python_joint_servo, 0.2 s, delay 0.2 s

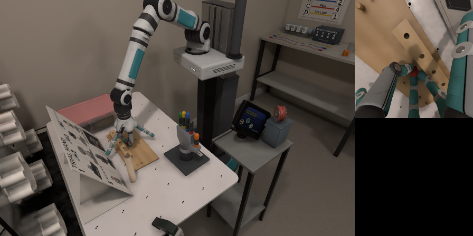R joints -25 54 89 -1 34 110, 601 254 28, 5 1 -100, 11 -99 0, 13, tips 0 -15 148, 113 -37 129, 9 12 148, -8 11 148, -113 -37 129. Torso joints 715. Base. Camera 730 1063 743, -35 -72 -60, -89 46 -3
arm.servo_j([-0.444, 0.938, 1.556, -0.026, 0.595, 1.923])
arm.gripper.move(0.013)
arm.move_thumb(0.000, -0.015, 0.148)
arm.move_index(0.113, -0.037, 0.129)
arm.move_middle(0.009, 0.012, 0.148)
arm.move_ring(-0.008, 0.011, 0.148)
arm.move_little(-0.113, -0.037, 0.129)
torso.move(0.715)
base.move(0.000, 0.000, 0.000)

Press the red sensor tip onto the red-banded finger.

arm.servo_j([-0.446, 0.912, 1.572, -0.029, 0.600, 1.920])
arm.gripper.move(0.000)
arm.move_thumb(0.000, 0.003, 0.136)
arm.move_index(0.104, -0.034, 0.136)
arm.move_middle(-0.001, -0.002, 0.138)
arm.move_ring(0.002, -0.002, 0.137)
arm.move_little(-0.105, -0.035, 0.136)
